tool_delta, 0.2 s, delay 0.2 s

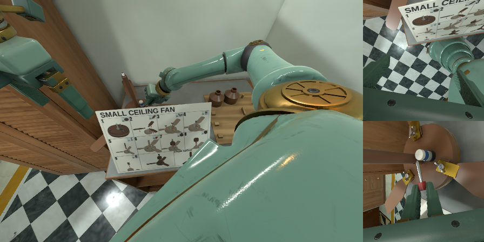R -170 451 434, -66 75 8, 71 58 40, 11. L -247 186 172, 0 100 0, 96 0 -29, 110. Base. Head -46 54. Camera 1393, 0 81 58, 100 0 0

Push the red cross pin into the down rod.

R484486535502498504489 L500500500 B500500500
